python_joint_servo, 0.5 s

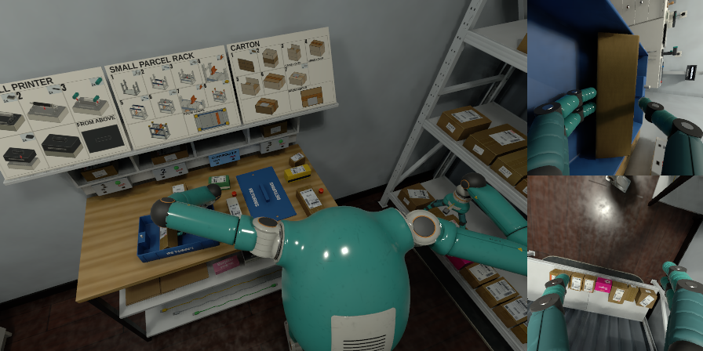R joints -42 64 66 130 -91 93 158, 199 -520 71, 0 0 -100, 87 50 0, 126, tips 0 -75 146, 12 74 147, -12 74 147. L joints 86 100 -92 115 -121 108 146, 314 610 56, -34 80 -50, -6 51 86, 59, tips 0 42 145, 12 -34 147, -12 -34 147. Torso joints 388. Base. Camera -365 265 1084, 67 -5 -74, -11 -99 -3
right.servo_j([-0.734, 1.116, 1.148, 2.267, -1.588, 1.620, 2.753])
right.gripper.move(0.126)
right.move_thumb(0.000, -0.075, 0.146)
right.move_index(0.012, 0.074, 0.147)
right.move_middle(-0.012, 0.074, 0.147)
left.servo_j([1.493, 1.749, -1.602, 2.010, -2.118, 1.883, 2.549])
left.gripper.move(0.059)
left.move_thumb(0.000, 0.042, 0.145)
left.move_index(0.012, -0.034, 0.147)
left.move_middle(-0.012, -0.034, 0.147)
torso.move(0.388)
base.move(0.000, 0.000, 0.000)

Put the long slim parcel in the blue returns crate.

left.servo_j([1.496, 1.732, -1.594, 2.021, -2.106, 1.905, 2.568])
left.move_thumb(0.000, 0.039, 0.145)
left.move_index(0.012, -0.037, 0.147)
left.move_middle(-0.012, -0.038, 0.147)
